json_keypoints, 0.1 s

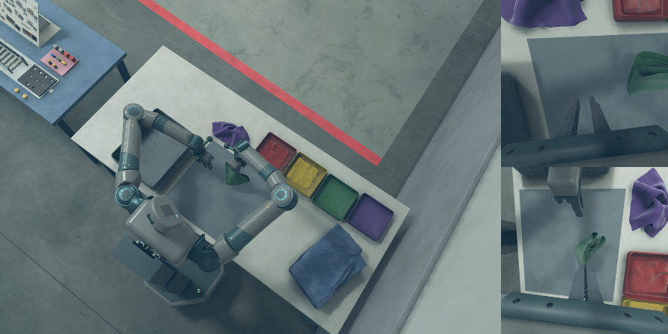R 542 -51 1010, -11 1 -99, 99 -10 -11, 3. L 501 125 877, 0 -26 -97, 0 -97 26, 24. Base. Camera -36 -429 2976, 30 16 -94, 58 -81 5
{"right": {"points": [555.6, -51.6, 1129.2, 530.6, -49.4, 1011.3, 553.5, -51.7, 1008.7]}, "left": {"points": [501.1, 156.0, 992.9, 501.2, 103.3, 882.8, 501.2, 146.0, 871.3]}, "base": [0.0, 0.0, 0.000]}

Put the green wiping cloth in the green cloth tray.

{"right": {"points": [559.8, -63.6, 1146.5, 535.7, -58.4, 1028.5, 558.0, -63.6, 1026.0]}, "left": {"points": [501.4, 156.2, 993.1, 501.4, 103.6, 883.0, 501.3, 146.3, 871.4]}, "base": [0.1, 0.1, 0.001]}
